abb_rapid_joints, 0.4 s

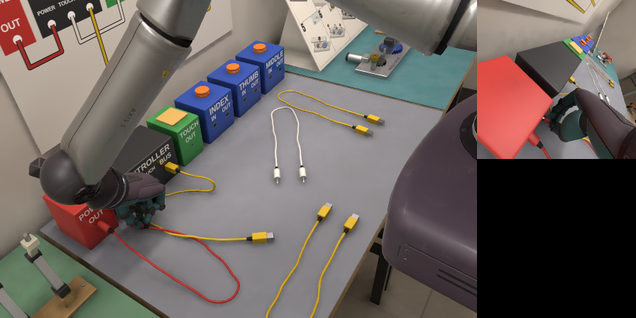R joints -16 77 30 71 107 -71 -32, 564 204 821, 2 3 -100, 30 -95 -2, 1, tips 16 38 123, 23 54 125, 7 56 125, -10 42 58, -22 41 52. Torso joints 789. Base. Camera 43 451 1394, 55 -54 -64, -75 -66 -8
MoveAbsJ [-15.9,76.7,29.9,71.3,106.8,-70.7,-31.7], vmax, fine, tool0;
g_MoveTo 1.0;
Set_thumb [15.5,38.5,123.4];
Set_index [23.2,53.5,125.0];
Set_middle [6.8,55.5,124.9];
Set_ring [-10.3,41.5,57.7];
Set_little [-21.7,41.1,52.4];
Set_torso [789.2];
Set_base [0.0,0.0,0.0];

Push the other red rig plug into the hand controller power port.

MoveAbsJ [-17.0,74.4,29.2,78.4,100.4,-65.2,-32.5], vmax, fine, tool0;
g_MoveTo 0.0;
Set_thumb [15.7,42.1,122.2];
Set_index [22.8,51.5,124.3];
Set_middle [6.1,51.5,122.9];
Set_ring [-10.5,41.7,57.6];
Set_little [-21.0,40.2,52.9];
Set_base [0.1,0.1,0.0];
